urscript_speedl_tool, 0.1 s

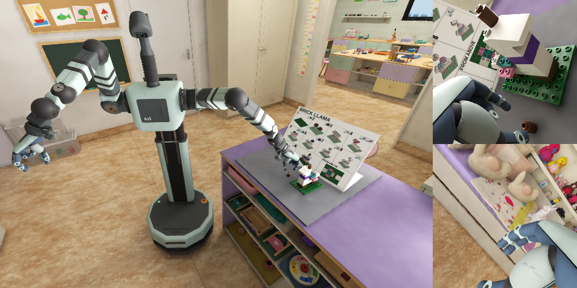R -626 419 540, 0 100 0, -87 0 -50, 47, tips 13 9 104, 20 69 105, 5 69 105, -8 34 55. L 358 687 801, 0 100 1, -100 0 3, 20, tips 13 -17 104, 13 -62 105, 5 -37 62, -8 -34 56. Base. Camera 752, -2 55 84, 100 3 0

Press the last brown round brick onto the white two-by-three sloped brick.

speedl(in_tool([0.000, 0.000, 0.000, 0.00, 0.00, 0.00]), a=5) # right
rq_move(105) # right
set_thumb([0.000, 0.000, 0.000]) # right
set_index([0.000, 0.000, 0.000]) # right
set_middle([0.000, 0.000, 0.000]) # right
set_ring([0.000, 0.000, 0.000]) # right
speedl(in_tool([-0.019, 0.000, 0.046, 0.00, 0.00, 0.00]), a=5) # left
rq_move(194) # left
set_thumb([0.000, 0.000, 0.000]) # left
set_index([0.000, 0.000, 0.000]) # left
set_middle([0.000, 0.000, 0.000]) # left
set_ring([0.000, 0.000, 0.000]) # left
set_base([0.000, 0.000, 0.00])
